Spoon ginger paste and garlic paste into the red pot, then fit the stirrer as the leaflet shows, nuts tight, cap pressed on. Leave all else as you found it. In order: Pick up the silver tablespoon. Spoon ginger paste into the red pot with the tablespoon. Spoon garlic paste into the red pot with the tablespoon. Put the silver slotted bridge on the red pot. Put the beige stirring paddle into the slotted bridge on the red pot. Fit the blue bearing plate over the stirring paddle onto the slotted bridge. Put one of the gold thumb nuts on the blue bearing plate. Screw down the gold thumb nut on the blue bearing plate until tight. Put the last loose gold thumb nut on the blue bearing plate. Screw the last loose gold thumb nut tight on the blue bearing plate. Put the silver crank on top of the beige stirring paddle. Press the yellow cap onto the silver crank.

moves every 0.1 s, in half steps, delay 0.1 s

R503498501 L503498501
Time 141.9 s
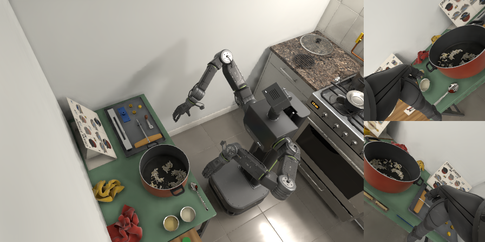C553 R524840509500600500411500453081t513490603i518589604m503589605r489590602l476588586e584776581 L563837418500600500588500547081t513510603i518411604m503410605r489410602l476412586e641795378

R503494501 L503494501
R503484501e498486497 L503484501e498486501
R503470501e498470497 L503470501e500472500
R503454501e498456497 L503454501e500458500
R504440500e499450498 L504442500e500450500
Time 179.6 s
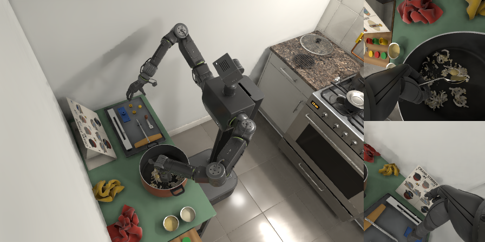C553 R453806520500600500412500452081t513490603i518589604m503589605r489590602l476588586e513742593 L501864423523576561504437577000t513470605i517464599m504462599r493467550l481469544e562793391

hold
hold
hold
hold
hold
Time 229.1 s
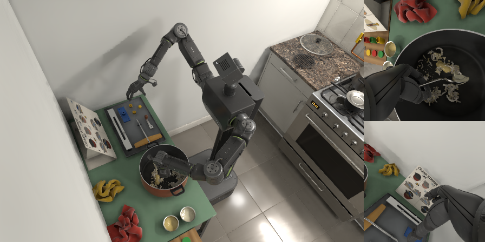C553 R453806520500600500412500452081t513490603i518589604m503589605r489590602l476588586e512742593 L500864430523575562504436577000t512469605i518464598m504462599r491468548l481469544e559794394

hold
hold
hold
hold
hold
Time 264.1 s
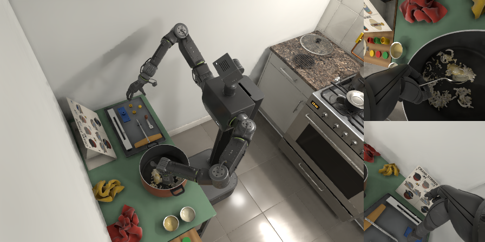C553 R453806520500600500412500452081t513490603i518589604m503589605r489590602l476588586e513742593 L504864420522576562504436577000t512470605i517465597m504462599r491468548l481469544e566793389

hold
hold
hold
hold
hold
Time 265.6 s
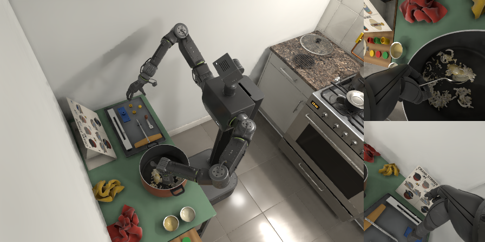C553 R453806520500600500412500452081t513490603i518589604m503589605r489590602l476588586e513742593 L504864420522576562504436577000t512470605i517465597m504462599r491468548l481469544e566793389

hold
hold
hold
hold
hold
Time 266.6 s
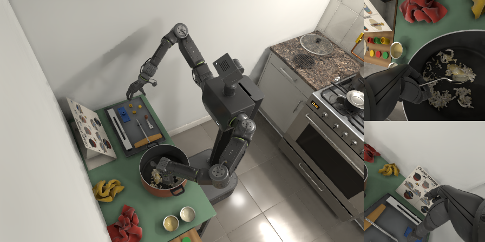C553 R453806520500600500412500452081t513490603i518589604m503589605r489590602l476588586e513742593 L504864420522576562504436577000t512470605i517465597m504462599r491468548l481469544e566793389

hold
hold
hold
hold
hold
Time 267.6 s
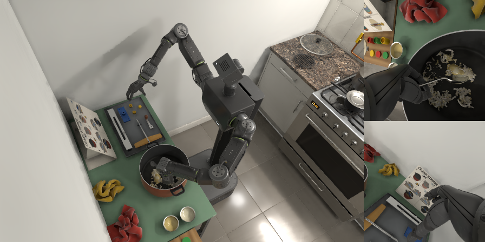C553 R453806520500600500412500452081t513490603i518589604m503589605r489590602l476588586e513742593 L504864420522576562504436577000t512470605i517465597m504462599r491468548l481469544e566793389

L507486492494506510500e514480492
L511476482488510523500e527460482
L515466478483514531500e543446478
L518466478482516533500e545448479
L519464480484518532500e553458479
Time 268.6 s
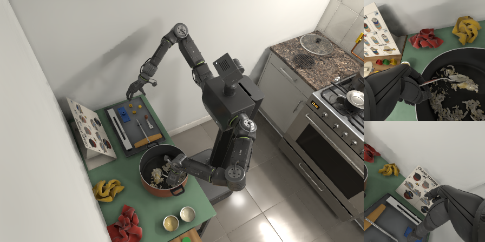C553 R453806519500600500412500452081t513490603i518589604m503589605r489590602l476588586e512742593 L508854412500590544539460583000t512470605i517465597m504462599r491468548l481469544e582782382

L518466478482516533500
L516468479484516532500
L513478486490512522500
L507488492
hold
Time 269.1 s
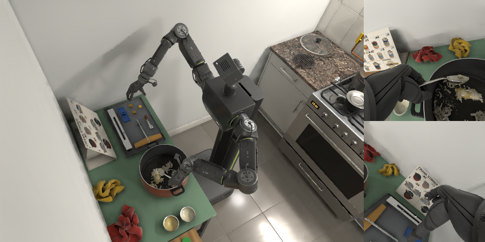C553 R453806519500600500412500452081t513490603i518589604m503589605r489590602l476588586e512742593 L510848407484592535555479581000t512470605i517465597m504462599r491468548l481469544e595782379

hold
hold
hold
hold
hold
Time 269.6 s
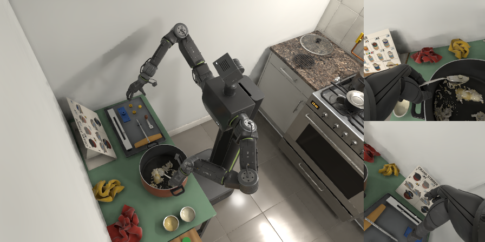C553 R453806519500600500412500452081t513490603i518589604m503589605r489590602l476588586e512742593 L510848407484592535555479581000t512470605i517465597m504462599r491468548l481469544e596782379

hold
L503500501498500501500
L502500503
L501500509499504503500e496512500
Re496498498 L498502517501508502500e497518499
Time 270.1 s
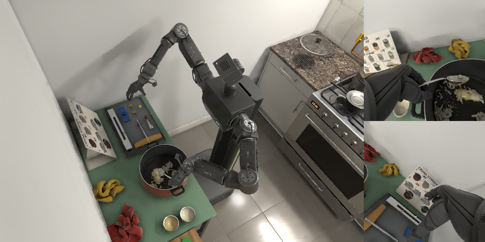C553 R453806519500600500412500452081t513490603i518589604m503589605r489590602l476588586e512742593 L510848407484593534555480581000t512470605i517465597m504462599r491468548l481469544e596782379

L496504525502512503500e497526499
L493506536501514506500e495534499
Re497504499 L491506544501518506500e494544501
L490506552502522508500e494550501
L492506555503526510500e498562504
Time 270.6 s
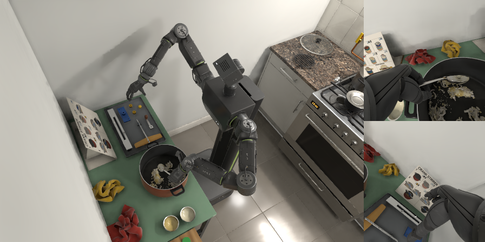C553 R453806519500600500412500452081t513490603i518589604m503589605r489590602l476588586e512743593 L508849414485592536563481575000t512470605i517465597m504462599r491468548l481469544e595788379

L493504557504528511500e501570506
L494502554504530511500e508578509
L497500548505530513500e512582514
L503498537507530512500e524586518
L507498524508528514500e535588521
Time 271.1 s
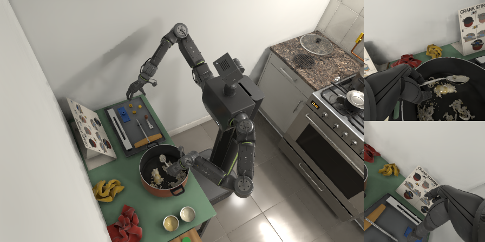C553 R453806519500600500412500452081t513490603i518589604m503589605r489590602l476588586e512742593 L507850425487590542579484559000t512470605i517465597m504462599r491468548l481469544e596803380

L513496506508524514500e547586526
L522498485509520516500e558580529
L530500464509514516500e572572533
L541506447509510516500e583560533
L551508432510504513500e589546534
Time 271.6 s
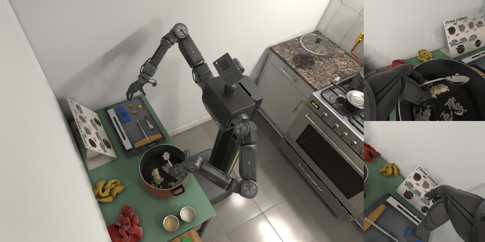C553 R453806519500600500412500452081t513490603i518589604m503589605r489590602l476588586e512742593 L510849424485585550589489545000t512471605i517465597m504462599r491468548l481469544e606820385

L561512421509500511500e594532536
L568514417509496511500e594520536
L571516418506494510500e592512535
L573516419506492510500e585506536
L577512421505490509500e579502538
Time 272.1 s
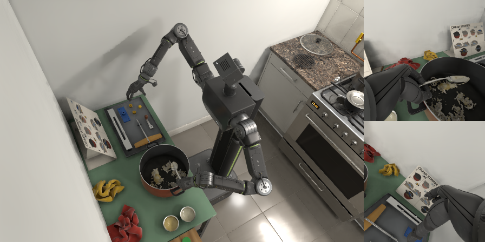C553 R453806519500600500412500452081t513490603i518589604m503589605r489590602l476588586e512742593 L523852408478581555589494545000t512471605i517465597m504462599r491468548l481469544e626826392

L578510423505490509500e574502541
L582508425504490507500e568502542
L582506430504490507500e561500541
L582504434506490506500e554498538
L578500439506492506500e547494533
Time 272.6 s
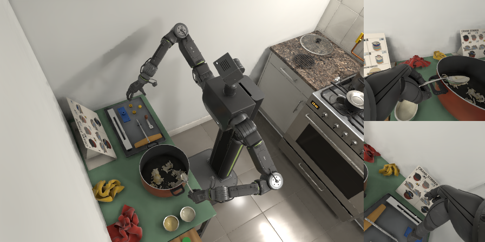C553 R453806519500600500412500452081t513490603i518589604m503589605r489590602l476588586e512742593 L539854391469577556586498551000t512471605i517465597m504462599r491468548l481469544e642827401

L571498448505494504500e538492526
L559496459503494505500e533490521
L547496469e524492514
L530496480e514494508
L516496491e506496503
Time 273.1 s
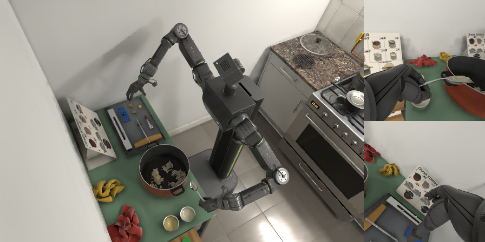C553 R453806519500600500412500452081t513490603i518589604m503589605r489590602l476588586e512742593 L551853381463574556584500555000t512471605i517465597m504462599r491468548l481469544e651826407

hold
hold
hold
hold
hold
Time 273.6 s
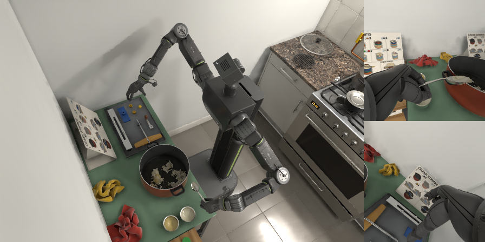C553 R453806519500600500412500452081t513490603i518589604m503589605r489590602l476588586e512742593 L553853380463574556584500555000t512471605i517465597m504462599r491468548l481469544e652825407

hold
hold
hold
hold
hold
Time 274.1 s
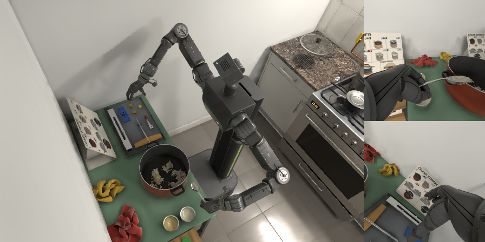C553 R453806519500600500412500452081t513490603i518589604m503589605r489590602l476588586e512742593 L552853380463574556584500555000t512471605i517465597m504462599r491468548l481469544e652825407

hold
hold
hold
L508530526
L515564551
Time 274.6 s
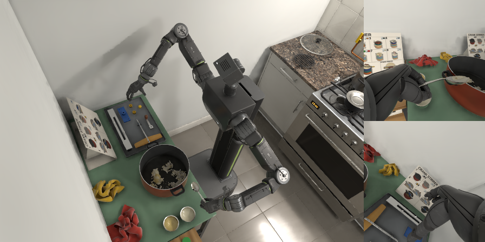C553 R453806519500600500412500452081t513490603i518589604m503589605r489590602l476588586e512742593 L552853380463574556584500555000t512471605i517465597m504462599r491468548l481469544e652825407

L523590572
L526598577
L520596571
L513594562
L504586546
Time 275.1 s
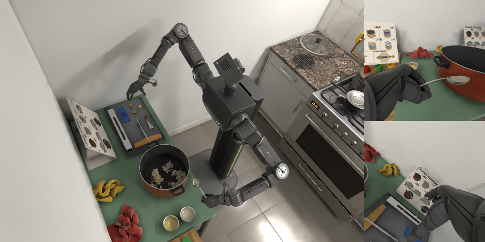C553 R453806519500600500412500452081t513490603i518589604m503589605r489590602l476588586e512742593 L557872394463574556584500555000t512471605i517465597m504462599r491468548l481469544e656832418

L497580534
L494568522500498500500
L494560513
L497552506
L499546503500500500500
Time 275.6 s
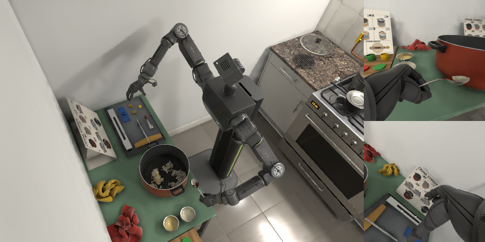C553 R453806519500600500412500452081t513490603i518589604m503589605r489590602l476588586e512742593 L556888400463574556583500555000t512471605i517465597m504462599r491468548l481469544e654839425

L503530501
hold
hold
hold
hold
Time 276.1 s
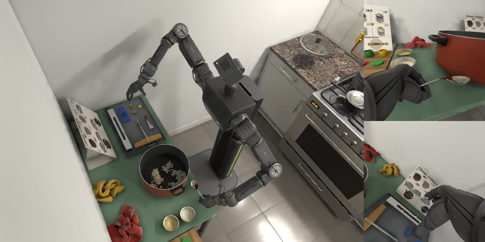C553 R453806519500600500412500452081t513490603i518589604m503589605r489590602l476588586e512742593 L556893400463574556583500555000t512471605i517465597m504462599r491468548l481469544e652841426

hold
hold
hold
hold
hold
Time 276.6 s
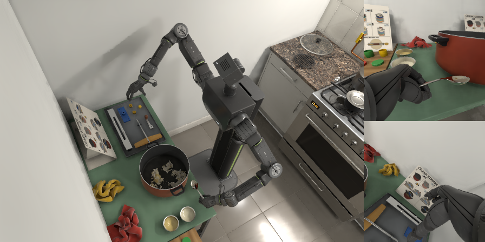C553 R453806519500600500412500452081t513490603i518589604m503589605r489590602l476588586e512742593 L556893400463574556583500555000t512471605i517465597m504462599r491468548l481469544e652841426

hold
hold
Li500501500r500502504l501502504
Lr500500508l501500506
Li500502500r500500508l501500507
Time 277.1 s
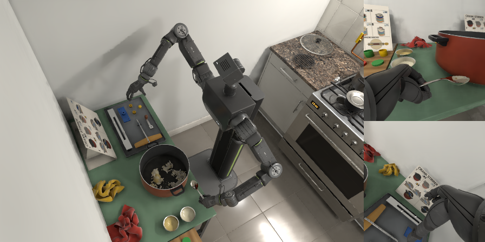C553 R453806519500600500412500452081t513490603i518589604m503589605r489590602l476588586e512742593 L556893400463574556583500555000t512470605i517464598m504462599r491470550l481470546e652841426

Li500505498r499499508l499500507
Li499508496r499499508l499499507
Li498510493r498498509l499499507
Li497510493r499497509l499498508
Lr500496509l500497507
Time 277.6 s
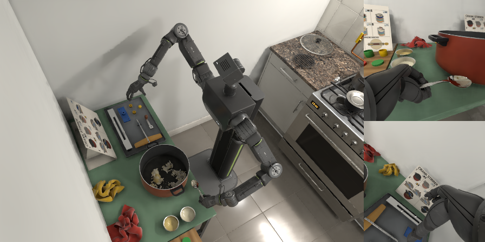C553 R453806519500600500412500452081t513490603i518589604m503589605r489590602l476588586e512742593 L556893400463574556583500555000t512469605i518464599m504461599r489468564l480469557e652841426

Li499508493r501495509l500496507
Li499504497r501495508l501495507
L501500502i500502498r501494508l500495507
Lt503490498i499502499r500494508l500494507
Lt504483495i499502499r500496506l500495506
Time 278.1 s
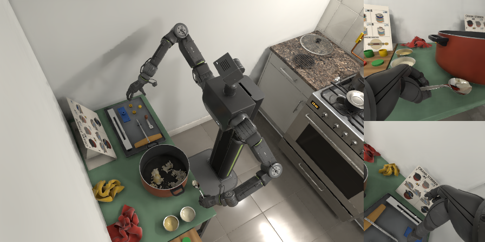C553 R453806519500600500412500452081t513490603i518589604m503589605r489590602l476588586e512742593 L556893400463574556583500555000t512469604i519463599m504461599r490461577l481463569e652841426

Lt505477491r500497505l500496505
Lt507473486r500499504l500497504
Lt507472484i498505497m500501500r500499504l500498504
Lt507473483r500499504l500498503
L502502499493502495500r500498504l500498503
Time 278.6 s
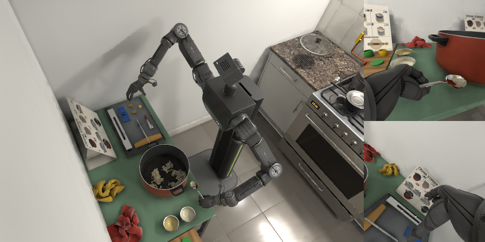C553 R453806519500600500412500452081t513490603i518589604m503589605r489590602l476588586e512742593 L556893400463574556583500555000t513460602i519458601m504460600r490457585l481457577e652841426

L502506496481504488500t508477485r500498504l501498503
L503510494471506482500t504491496r500498504l501498503
L505512493467508479500t503497499r500498504l500498503
L505510493465508479500t502499500r500498504l500497503
L506510494465508479500t502498499r500497504l499496503
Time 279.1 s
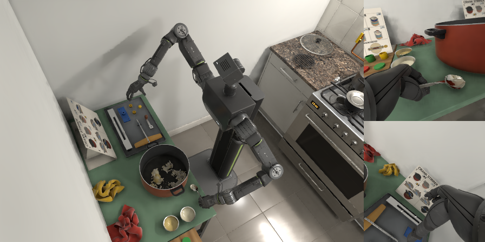C553 R453806519500600500412500452081t513490603i518589604m503589605r489590602l476588586e512742593 L556896398473585545585500552000t512463603i517458601m504461600r490454592l481454581e652839423

L506508494465508479500t502497499r500496504l499496503
L504510495465506479500r500496504l499496503
L502508496471506482500r499496504l499496503
Lr499496503l499496503
Lr499496503l499496502
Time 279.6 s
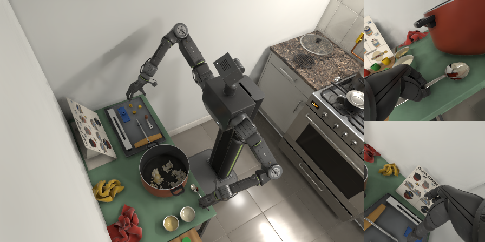C553 R453806519500600500412500452081t513490603i518589604m503589605r489590602l476588586e512742593 L557898397488596523588499548000t513465604i517459600m504461600r490448598l480448586e652840424

L502500499497500499500r500496503l499496502
Lr500497503l499497502
Ll499497502
L501498502r500498501l499497502
Lr500496501l499496501
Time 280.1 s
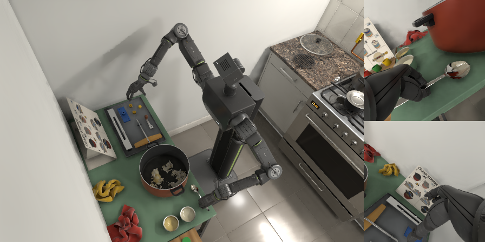C553 R453806519500600500412500452081t513490603i518589604m503589605r489590602l476588586e512742593 L557898396489597521588500548000t513465604i517459600m504461600r490444602l478442590e651841424

Lr500495501l499496501
Lr500495501l499496501
Lt500509501i501489505m499489505r500506500l499506501
Lt500514501i501483505m499485505r500502500l500503501
Lt500519500i501479504m499481504r500496499l500496500
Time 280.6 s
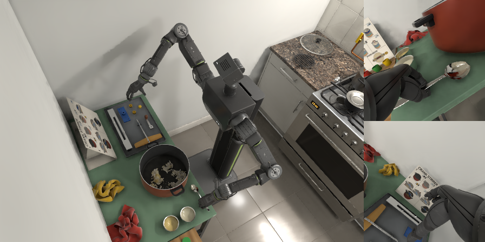C553 R453806519500600500412500452081t513490603i518589604m503589605r489590602l476588586e512742593 L557898396489597521588500548000t513468604i517455603m504456602r490443603l476441592e651841424

Li500486501m500486502r500494499
Lt500508500m500489501r500493500
Lr500496500
hold
Lm500498500
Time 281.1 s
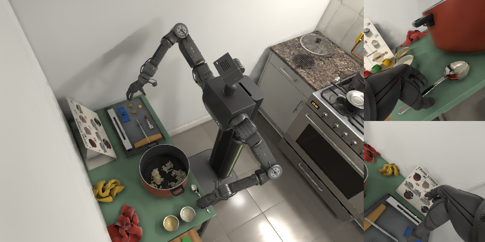C553 R453806519500600500412500452081t513490603i518589604m503589605r489590602l476588586e512742593 L557898396489597521588500548035t512485605i518437605m503438605r490437602l476435592e651841424

hold
hold
L503496501m500499500
L501484502
L499470503
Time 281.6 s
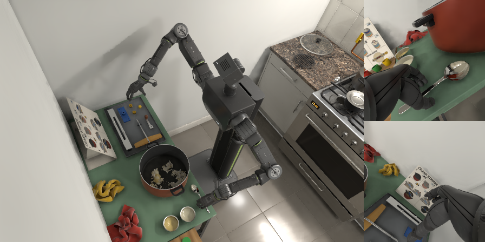C553 R453806519500600500412500452081t513490603i518589604m503589605r489590602l476588586e512742593 L557898396489597521588500548036t513485605i518437605m503436605r490436602l476434592e651841424

L499456498m500501500
L499442491
L500426479
L500408468
L500394456
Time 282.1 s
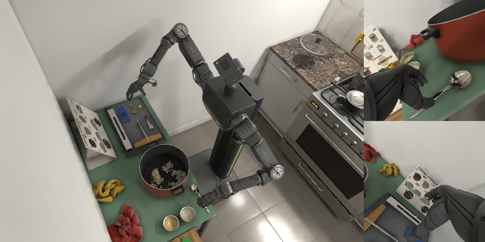C553 R453806519500600500412500452081t513490603i518589604m503589605r489590602l476588586e512742593 L557887394489597521588500548035t513485605i518437605m503437605r490436602l476434592e652838421

L499398454
L498428469
L500464484
hold
hold
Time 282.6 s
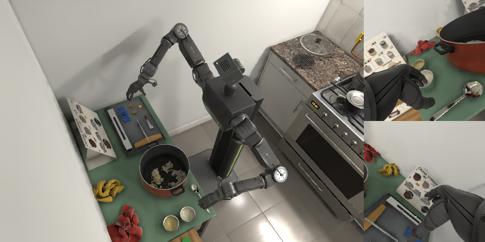C553 R453806519500600500412500452081t513490603i518589604m503589605r489590602l476588586e512742593 L556871387489597521588500548035t513485605i518437605m503437605r490436602l476434592e653831413

hold
hold
hold
hold
hold
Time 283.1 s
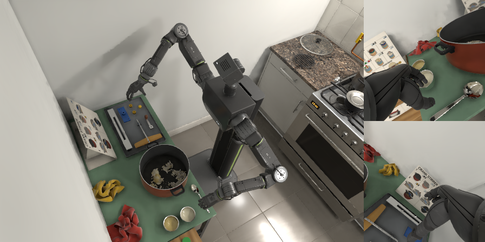C553 R453806519500600500412500452081t513490603i518589604m503589605r489590602l476588586e512742593 L556871387489597521588500548035t513485605i518437605m503437605r490436602l476434592e653831413

hold
hold
hold
hold
L501498502
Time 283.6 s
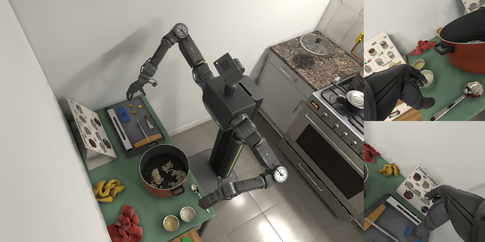C553 R453806519500600500412500452081t513490603i518589604m503589605r489590602l476588586e512742593 L556871387489597521588500548035t513485605i518437605m503437605r490436602l476434592e653831413

hold
hold
hold
hold
hold
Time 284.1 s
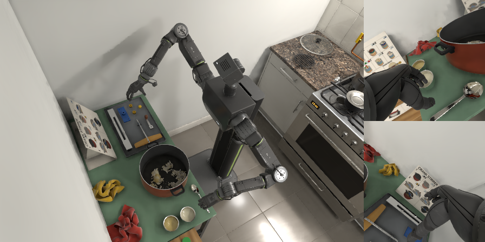C553 R453806519500600500412500452081t513490603i518589604m503589605r489590602l476588586e512742593 L556871387489597521588500548035t513485605i518437605m503437605r490436602l476434592e653831413

hold
hold
hold
hold
hold
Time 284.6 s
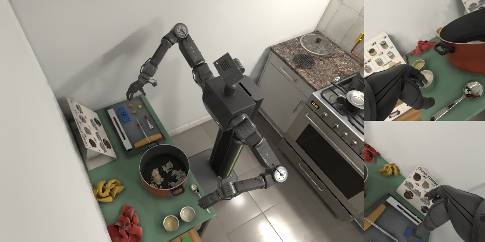C553 R453806519500600500412500452081t513490603i518589604m503589605r489590602l476588586e512742593 L556871387489597521588500548035t513485605i518437605m503437605r490436602l476434592e653831413

hold
hold
hold
hold
hold
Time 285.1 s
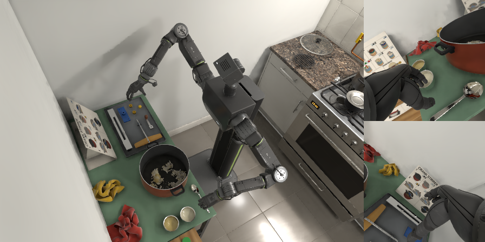C553 R453806519500600500412500452081t513490603i518589604m503589605r489590602l476588586e512742593 L556871387489597521588500548035t513485605i518437605m503437605r490436602l476434592e653831413

hold
hold
hold
hold
hold
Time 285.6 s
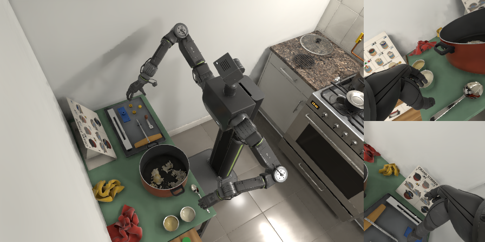C553 R453806519500600500412500452081t513490603i518589604m503589605r489590602l476588586e512742593 L556871387489597521588500548035t513485605i518437605m503437605r490436602l476434592e653831413

hold
hold
hold
hold
hold
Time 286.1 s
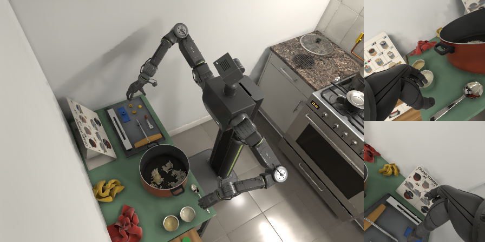C553 R453806519500600500412500452081t513490603i518589604m503589605r489590602l476588586e512742593 L556871387489597521588500548035t513485605i518437605m503437605r490436602l476434592e653831413

hold
hold
hold
hold
hold
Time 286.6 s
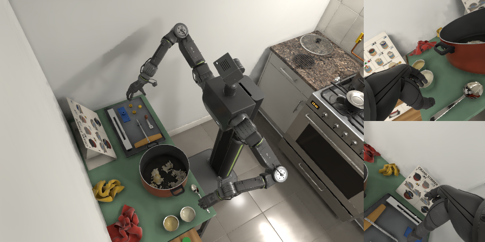C553 R453806519500600500412500452081t513490603i518589604m503589605r489590602l476588586e512742593 L556871387489597521588500548035t513485605i518437605m503437605r490436602l476434592e653831413

hold
hold
hold
hold
hold
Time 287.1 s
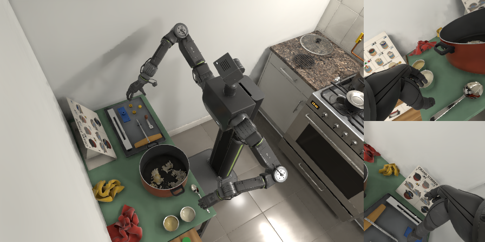C553 R453806519500600500412500452081t513490603i518589604m503589605r489590602l476588586e512742593 L556871387489597521588500548035t513485605i518437605m503437605r490436602l476434592e653831413

hold
hold
hold
hold
hold
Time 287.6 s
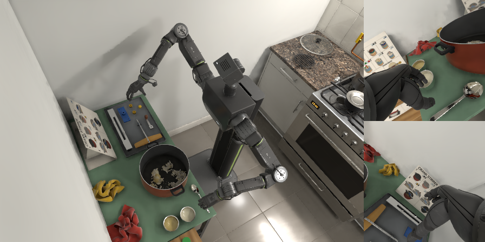C553 R453806519500600500412500452081t513490603i518589604m503589605r489590602l476588586e512742593 L556871387489597521588500548035t513485605i518437605m503437605r490436602l476434592e653831413

hold
hold
hold
hold
R496498509498502501500
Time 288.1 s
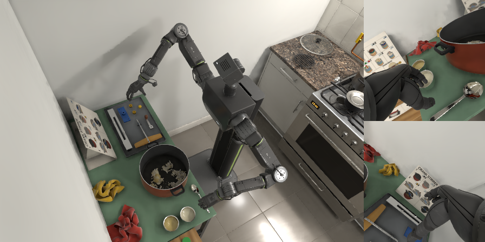C553 R453806519500600500412500452081t513490603i518589604m503589605r489590602l476588586e512742593 L556871387489597521588500548035t513485605i518437605m503437605r490436602l476434592e653831413

R482496524498504504500
R461494545495506507500e502536536
R441496571493510511500e503562554
R426506596489514513500e502590568
R418524614489518513500e502616572
